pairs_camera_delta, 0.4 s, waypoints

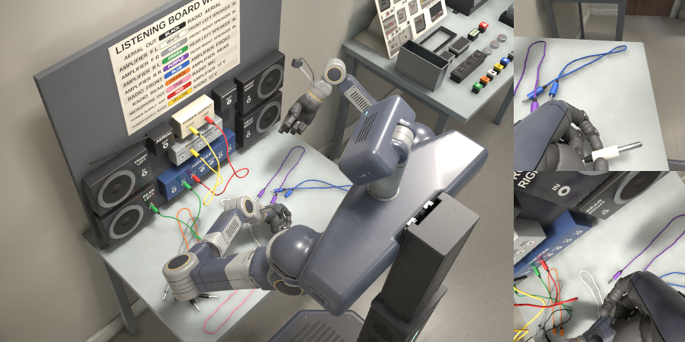R 72 -115 1716, -58 78 -24, -17 17 97, 12, tips 17 27 107, 17 66 108, 6 43 74, -10 40 66, -21 39 60. L 95 190 1807, 45 76 48, -35 64 -68, 2, tips 18 -35 106, 20 -57 108, 6 -46 62, -10 -43 55, -22 -42 50. Base. Camera 1571, 2 -62 -79

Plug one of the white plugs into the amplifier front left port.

R: position x=+0 y=+0 z=+0 grip=-1 thumb thumb_x=+0 thumb_y=+1 thumb_z=+1 index index_x=+0 index_y=+0 index_z=+0 middle middle_x=+0 middle_y=+0 middle_z=+0 ring ring_x=+0 ring_y=+0 ring_z=-1 little little_x=-1 little_y=+0 little_z=-1 | L: position x=-29 y=-7 z=-15 rotation rx=-5.6 ry=-8.7 rz=-13.8 grip=-1 thumb thumb_x=+1 thumb_y=-8 thumb_z=-4 index index_x=+1 index_y=+8 index_z=-4 middle middle_x=+0 middle_y=+0 middle_z=+0 ring ring_x=+0 ring_y=+0 ring_z=+0 little little_x=+0 little_y=+0 little_z=+0
